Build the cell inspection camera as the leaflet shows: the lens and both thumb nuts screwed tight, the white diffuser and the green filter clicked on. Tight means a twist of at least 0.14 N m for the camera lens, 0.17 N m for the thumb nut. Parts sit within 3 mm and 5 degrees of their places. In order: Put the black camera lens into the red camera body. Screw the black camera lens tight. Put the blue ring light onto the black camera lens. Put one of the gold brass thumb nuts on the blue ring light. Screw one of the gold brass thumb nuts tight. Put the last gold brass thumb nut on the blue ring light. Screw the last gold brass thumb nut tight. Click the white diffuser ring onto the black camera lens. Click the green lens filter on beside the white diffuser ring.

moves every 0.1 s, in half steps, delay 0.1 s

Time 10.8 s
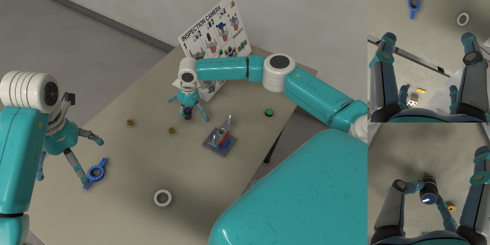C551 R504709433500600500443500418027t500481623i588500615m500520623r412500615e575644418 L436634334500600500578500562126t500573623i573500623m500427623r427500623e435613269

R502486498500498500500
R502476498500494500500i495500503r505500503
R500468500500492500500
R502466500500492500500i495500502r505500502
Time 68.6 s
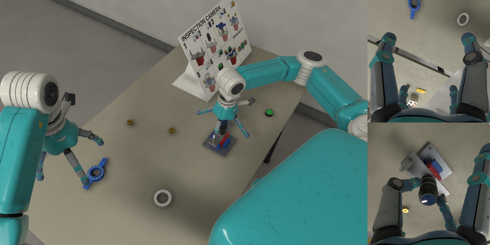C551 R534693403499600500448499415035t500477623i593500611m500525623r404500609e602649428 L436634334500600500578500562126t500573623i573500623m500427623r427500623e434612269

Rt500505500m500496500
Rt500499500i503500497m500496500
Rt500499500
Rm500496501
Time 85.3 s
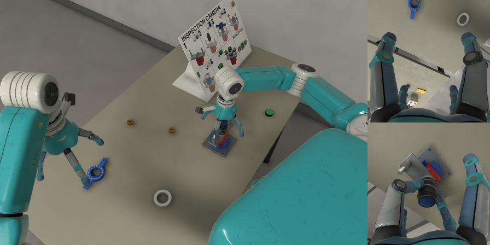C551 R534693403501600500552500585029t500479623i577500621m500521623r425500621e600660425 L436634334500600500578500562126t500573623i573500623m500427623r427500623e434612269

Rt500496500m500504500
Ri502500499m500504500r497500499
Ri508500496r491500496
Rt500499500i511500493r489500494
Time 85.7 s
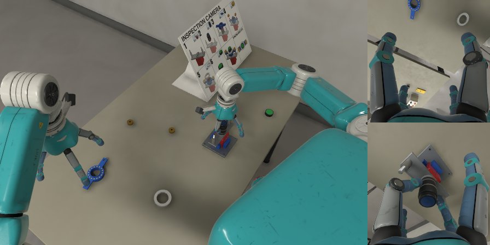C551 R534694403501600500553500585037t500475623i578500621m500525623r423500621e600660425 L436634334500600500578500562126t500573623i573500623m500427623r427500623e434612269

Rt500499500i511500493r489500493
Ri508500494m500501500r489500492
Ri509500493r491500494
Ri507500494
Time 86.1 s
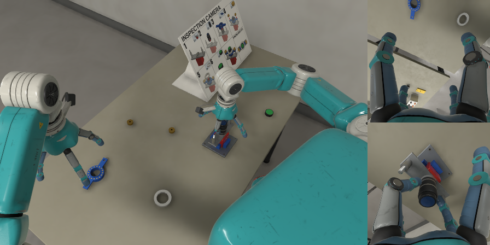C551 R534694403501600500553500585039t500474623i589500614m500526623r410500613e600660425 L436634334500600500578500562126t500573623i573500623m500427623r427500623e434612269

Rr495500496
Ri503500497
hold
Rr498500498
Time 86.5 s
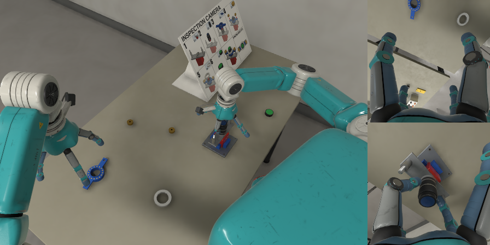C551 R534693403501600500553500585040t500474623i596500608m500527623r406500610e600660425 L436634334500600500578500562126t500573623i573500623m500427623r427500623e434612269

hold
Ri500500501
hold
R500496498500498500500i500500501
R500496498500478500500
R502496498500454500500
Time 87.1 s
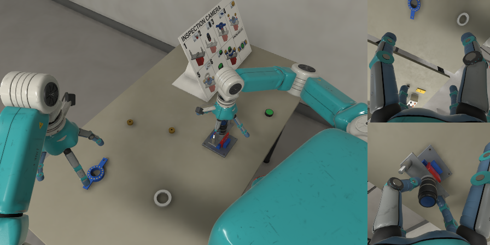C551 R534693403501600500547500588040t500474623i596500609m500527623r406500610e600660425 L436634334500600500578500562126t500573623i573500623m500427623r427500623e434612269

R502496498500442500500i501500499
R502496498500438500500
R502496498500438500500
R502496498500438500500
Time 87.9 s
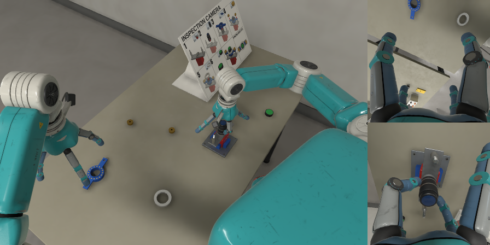C551 R535693403500600500459500591040t500474623i595500610m500527623r406500610e601657426 L436634334500600500578500562126t500573623i573500623m500427623r427500623e434612269

hold
hold
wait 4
Rt500505500m500495500r498500498
hold
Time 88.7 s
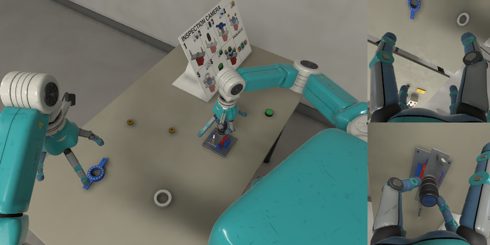C551 R535694403500600500453500588040t500474623i595500610m500527623r406500610e601657426 L436634334500600500578500562126t500573623i573500623m500427623r427500623e434612269

Rt500505500m500495500
Rt500505500m500495500
Rt500503500m500495500
Rt500502499i501500499m500496499
Rt500506497i499500500m500490496r499500499
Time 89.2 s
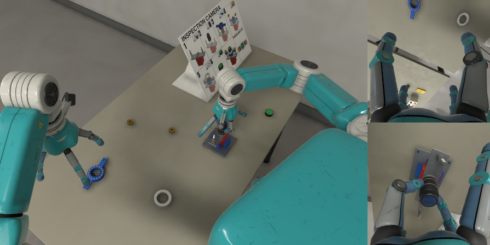C551 R535693403500600500453500588030t500479624i595500610m500522624r406500611e601657426 L436634334500600500578500562126t500573623i573500623m500427623r427500623e434612269

Rt500511495i497500503m500484492r502500502
Rt500512494i495500504m500483491r505500504
Rt500513494i495500504m500483491r506500504
Ri495500504m500483492r506500504
Ri495500503r505500504
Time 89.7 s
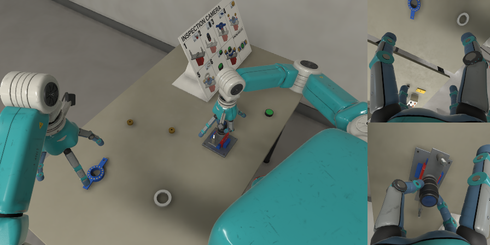C551 R535694403500600500453500588027t500480623i589500614m500520623r412500615e601657426 L436634334500600500578500562126t500573623i573500623m500427623r427500623e434612269

Rr506500504
hold
Ri495500503r503500502
Ri494500503r502500501
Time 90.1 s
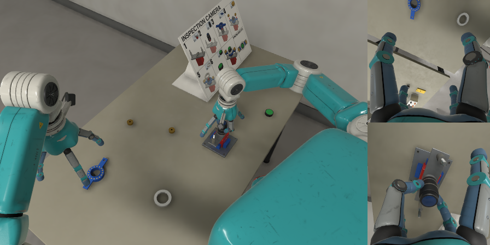C551 R535694403500600500453500588027t500480623i585500617m500520623r418500619e601657426 L436634334500600500578500562126t500573623i573500623m500427623r427500623e434612269

hold
hold
Ri496500502r502500501
hold
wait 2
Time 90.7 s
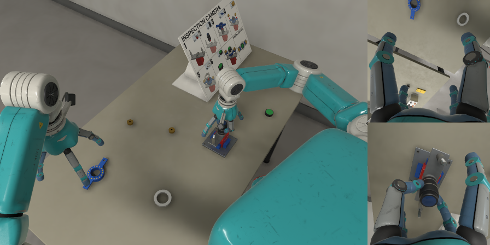C551 R535694403500600500453500588027t500480623i576500622m500520623r420500620e601657426 L436634334500600500578500562126t500573623i573500623m500427623r427500623e434612269

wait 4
R500494498502502500500
R500494498502512500500
R500494498500518500500
R502494500500522500500
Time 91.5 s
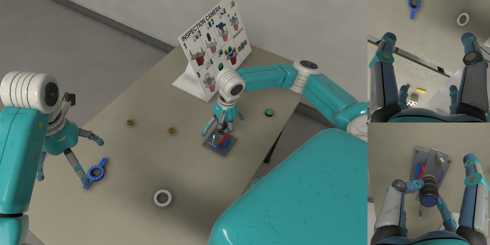C551 R535694403500600500459500591027t500480623i576500622m500520623r420500620e601657426 L436634334500600500578500562126t500573623i573500623m500427623r427500623e434612269

R502496500500522500500
R500496498500522500500
R500496498500520500500
R500496498500516500500
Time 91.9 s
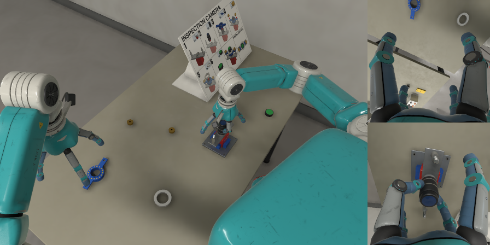C551 R535694403500600500474500596027t500480623i576500622m500520623r420500620e601657426 L436634334500600500578500562126t500573623i573500623m500427623r427500623e434612269

R500498498500500500500
hold
hold
hold
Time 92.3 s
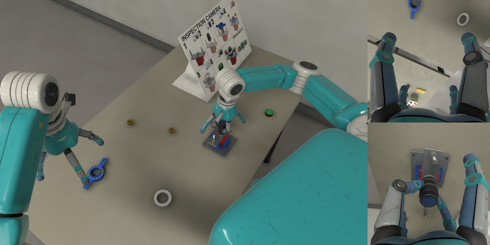C551 R535694403500600500473500596029t500479623i576500622m500521624r420500620e601658426 L436634334500600500578500562126t500573623i573500623m500427623r427500623e434612269

hold
Rt500511495m500484492r501500500
Rt500505498m500492497
Rt500499500m500500501r499500500
Rt500498500m500502500r499500500
Rt500497500m500503500
Rt500497500m500504499
R502496498t500496500i507500497m500504500r495500497
Ri512500493r492500495
Ri515500490r491500494
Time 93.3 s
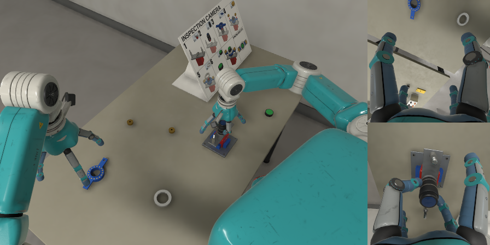C551 R535694403500600500474500596038t500475623i581500620m500525623r417500619e601658426 L436634334500600500578500562126t500573623i573500623m500427623r427500623e434612269

Rt500499500i513500491r492500494
Ri510500493r493500494
Ri506500495r492500494
hold
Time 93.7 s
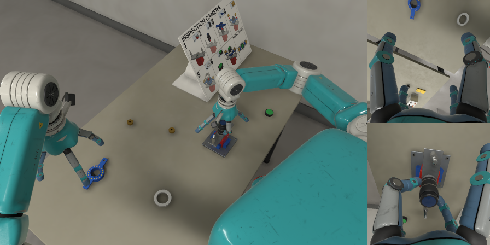C551 R535694403500600500474500596039t500474623i595500610m500526623r408500612e601658426 L436634334500600500578500562126t500573623i573500623m500427623r427500623e434612269

Ri501500499
Ri503500497r498500499
Ri503500497
Ri503500497
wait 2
R500492498t500495500m500505500r498500498
R500486498m500506500e499480504
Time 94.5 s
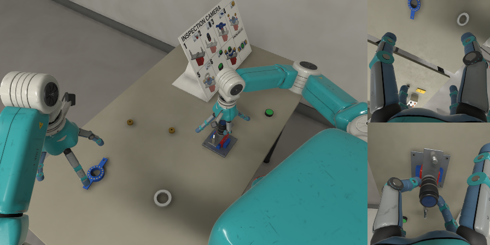C551 R535694403500600500474500596039t500474623i593500611m500526623r405500610e601657426 L436634334500600500578500562126t500573623i573500623m500427623r427500623e434612269

R500484498t500495500
R502482500t500498500e503474506
R502482500e501472506
R500480498
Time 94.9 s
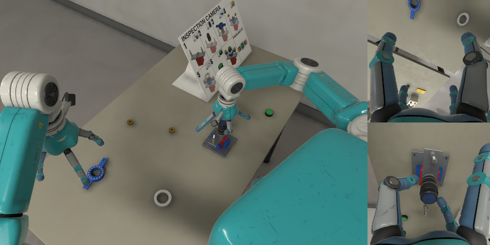C551 R535691403500600500474500596050t500468623i593500611m500532623r405500610e601652427 L436634334500600500578500562126t500573623i573500623m500427623r427500623e434612269

R500478498e499474504
R502478498500498500500e503468504
R502478500500490500500e503464504
R502476498500480500500e503462504
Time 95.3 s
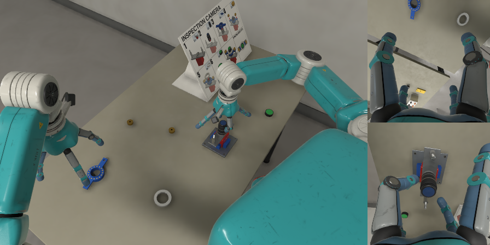C551 R535687403500600500472500596051t500468623i593500611m500532623r405500610e601645428 L436634334500600500578500562126t500573623i573500623m500427623r427500623e434612269

R502474500500474500500
R500470500500472500500
R502472500500470500500
R502472500500470500500
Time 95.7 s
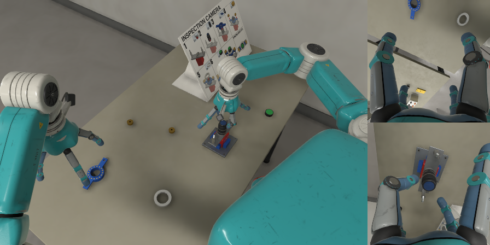C551 R535682403500600500454500589051t500468623i593500611m500532623r405500610e601641429 L436634334500600500578500562126t500573623i573500623m500427623r427500623e434613269

R504472503500468500500e504470501
R503470504500468500500e508458501
R503470506500468500500
R503474508500466500500
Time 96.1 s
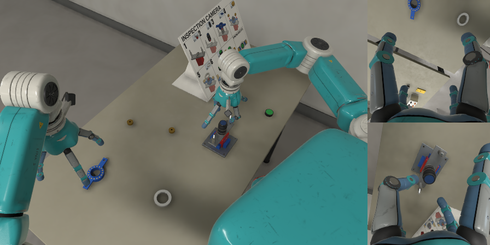C551 R535677404500600500434500575051t500468623i593500611m500532623r405500610e602634429 L436634334500600500578500562126t500573623i573500623m500427623r427500623e434613269

R504474515500464500500
R508476517500464500500
R508478519500464500500
R508482519500464500500e514488502
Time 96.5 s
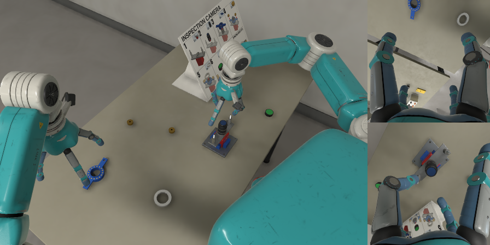C551 R536672407500600500417500555051t500468623i593500611m500532623r405500610e604633429 L436634334500600500578500562126t500573623i573500623m500427623r427500623e434613269

R509484523500464500500e518474500
R511484526502464500500
R511486526502462500500e518484500
R511486526500462500500
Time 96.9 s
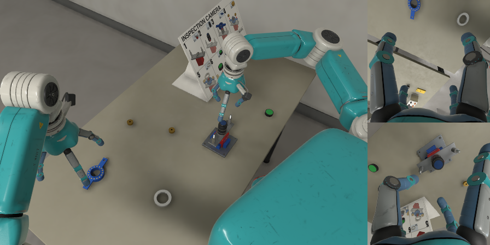C551 R538669412500600501405500531051t500468623i593500611m500532623r405500610e608629429 L436634334500600500578500562126t500573623i573500623m500427623r427500623e434613269

R511488526500462500500
R509490525500462500500
R509492523500462500500
R509492523500462500500
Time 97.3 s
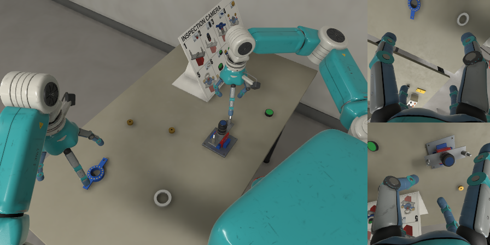C551 R540668418500600500400500502051t500468623i593500611m500532623r405500610e610629429 L436634334500600500578500562126t500573623i573500623m500427623r427500623e434613269

R509492523500462500500
R509492523500462500500
R509492523502462500500
R509494523502462500500
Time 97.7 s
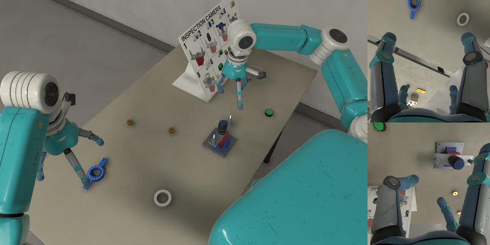C551 R542667424500600500403500474051t500468623i593500611m500532623r405500610e613629429 L436634334500600500578500562126t500573623i573500623m500427623r427500623e434613269

R509494523500464500500
R509492523500464500500
R507492521500464500500
R507494521500464500500
